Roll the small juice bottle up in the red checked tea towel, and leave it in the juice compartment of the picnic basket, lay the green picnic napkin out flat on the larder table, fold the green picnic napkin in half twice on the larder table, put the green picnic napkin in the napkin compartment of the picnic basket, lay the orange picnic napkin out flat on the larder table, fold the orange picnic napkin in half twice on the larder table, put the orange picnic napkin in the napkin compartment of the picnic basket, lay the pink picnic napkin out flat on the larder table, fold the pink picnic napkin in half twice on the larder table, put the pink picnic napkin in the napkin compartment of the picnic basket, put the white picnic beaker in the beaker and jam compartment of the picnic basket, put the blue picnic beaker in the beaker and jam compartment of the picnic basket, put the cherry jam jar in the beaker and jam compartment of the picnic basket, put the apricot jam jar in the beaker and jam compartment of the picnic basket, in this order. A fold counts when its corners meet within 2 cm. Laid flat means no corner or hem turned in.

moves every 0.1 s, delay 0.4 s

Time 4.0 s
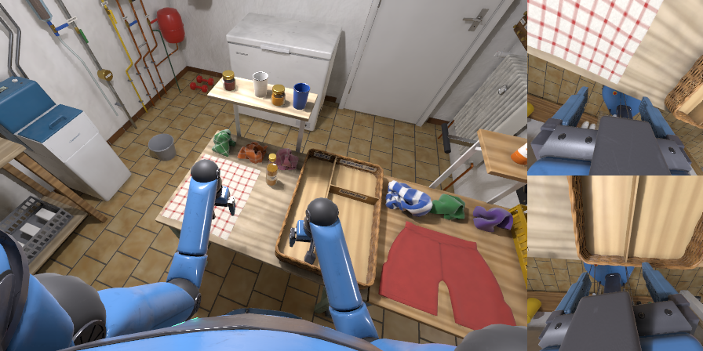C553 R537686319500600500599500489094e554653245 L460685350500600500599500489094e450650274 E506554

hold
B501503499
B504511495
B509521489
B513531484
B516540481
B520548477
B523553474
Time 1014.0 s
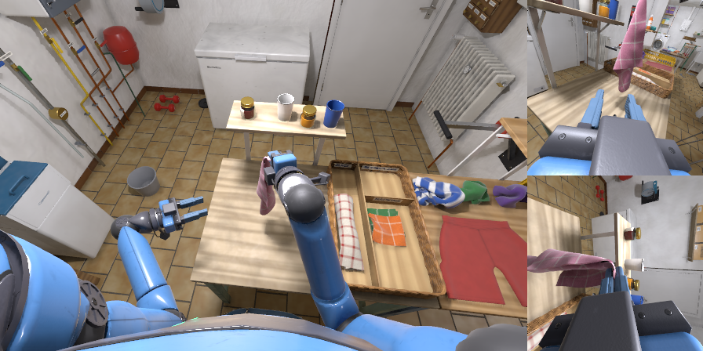C553 R507620360479542588490409541006e547651257 L452667346590517540540500409041e445653258 E506554

hold
hold
hold
hold
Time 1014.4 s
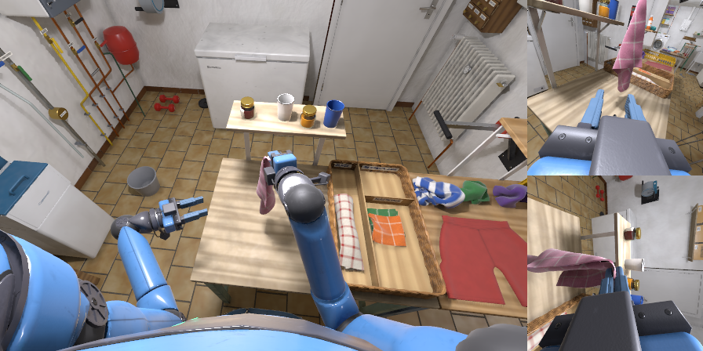C553 R507620360479542588490409541006e547651257 L452667346590517540540500409041e445653258 E506554

hold
hold
hold
hold
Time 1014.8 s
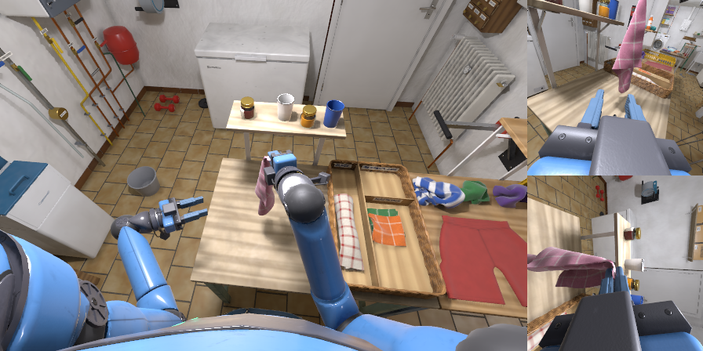C553 R507620360479542588490409541006e547651257 L452667346590517540540500409041e445653258 E506554

hold
hold
hold
hold
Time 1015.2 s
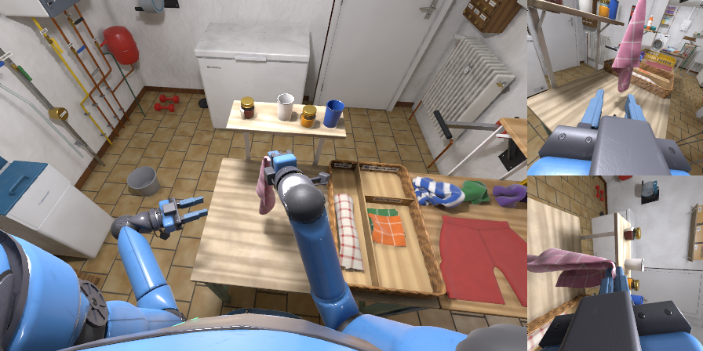C553 R507620360479542588490409541006e547651257 L452667346590517540540500409041e445653258 E506554

hold
hold
hold
hold
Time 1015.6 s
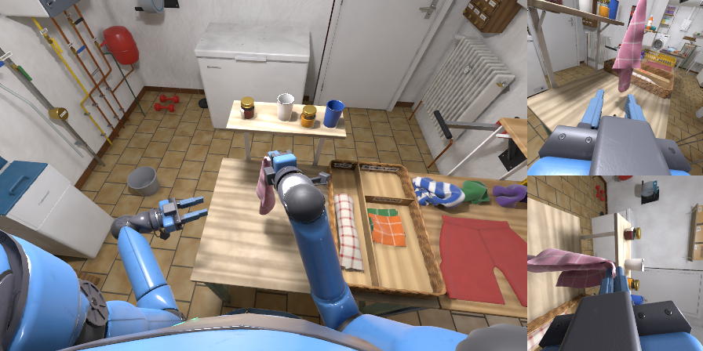C553 R507620360479542588490409541006e547651257 L452667346590517540540500409041e445653258 E506554

hold
hold
hold
hold
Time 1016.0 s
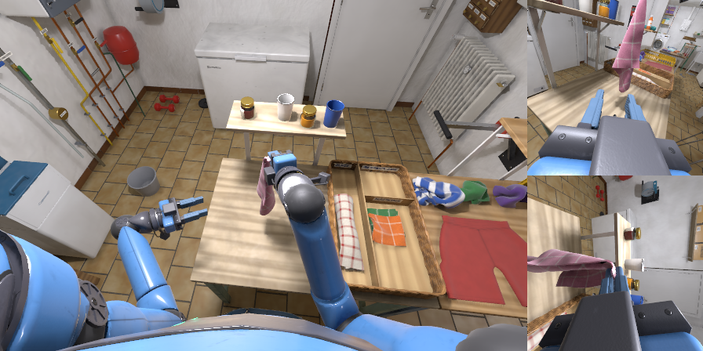C553 R507620360479542588490409541006e547651257 L452667346590517540540500409041e445653258 E506554

hold
hold
hold
hold
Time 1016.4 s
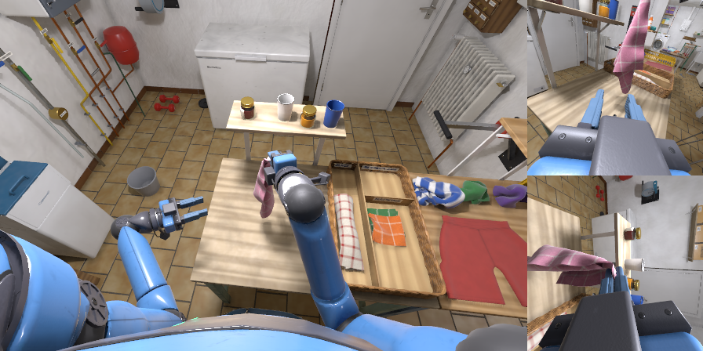C553 R507620360479542588490409541006e547651257 L452667346590517540540500409041e445653258 E506554

hold
hold
hold
hold
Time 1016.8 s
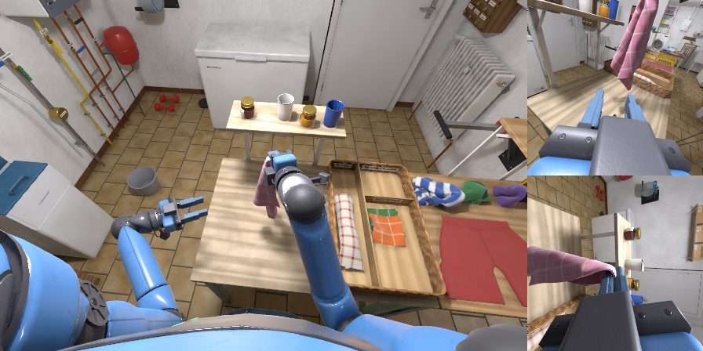C553 R507620360479542588490409541006e547651257 L452667346590517540540500409041e445653258 E506554

hold
hold
hold
hold
